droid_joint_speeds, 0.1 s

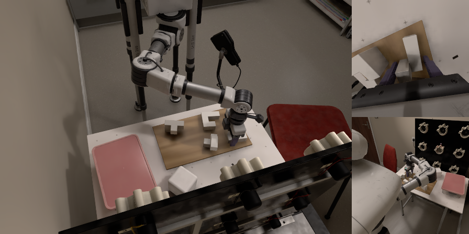R joints 38 102 -94 98 -78 85 -22, 751 99 23, -1 0 -100, 99 -16 -1, 66. Torso joints 479. Base. Camera 1216 -295 902, -57 19 -80, 30 95 1

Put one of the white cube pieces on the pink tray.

[0.00, 0.00, 0.00, 0.00, 0.00, 0.00, 0.00, 0.63, 0.000, 0.000, 0.000, 0.00]
